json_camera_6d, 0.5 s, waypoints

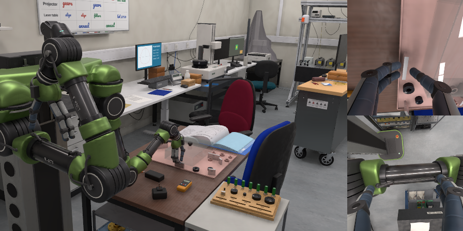R -353 40 936, -3 96 29, 88 17 -45, 126, tips 0 -75 146, 12 74 147, -12 74 147. L 34 255 1873, 11 94 32, 52 -32 79, 18, tips 0 18 145, 12 -17 147, -12 -17 147. Base. Camera 1586, 3 -96 -29
{"right": {"position": [-0.353, 0.040, 0.936], "rotation": [0.482, -0.243, 0.842, 0.876, 0.170, -0.452], "gripper": 0.126, "thumb": [0.000, -0.075, 0.146], "index": [0.012, 0.074, 0.147], "middle": [-0.012, 0.074, 0.147]}, "left": {"position": [0.034, 0.255, 1.873], "rotation": [-0.846, -0.079, 0.528, 0.522, -0.324, 0.789], "gripper": 0.018, "thumb": [0.000, 0.018, 0.145], "index": [0.012, -0.017, 0.147], "middle": [-0.012, -0.017, 0.147]}, "base": [0.000, 0.000, 0.000]}

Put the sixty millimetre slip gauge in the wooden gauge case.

{"right": {"position": [-0.353, 0.040, 0.936], "rotation": [0.482, -0.242, 0.842, 0.875, 0.170, -0.452], "gripper": 0.126, "thumb": [0.000, -0.075, 0.146], "index": [0.012, 0.074, 0.147], "middle": [-0.012, 0.074, 0.147]}, "left": {"position": [0.033, 0.268, 1.877], "rotation": [-0.842, -0.083, 0.533, 0.529, -0.320, 0.786], "gripper": 0.012, "thumb": [0.000, 0.014, 0.145], "index": [0.012, -0.012, 0.147], "middle": [-0.012, -0.013, 0.147]}, "base": [0.000, 0.000, 0.000]}
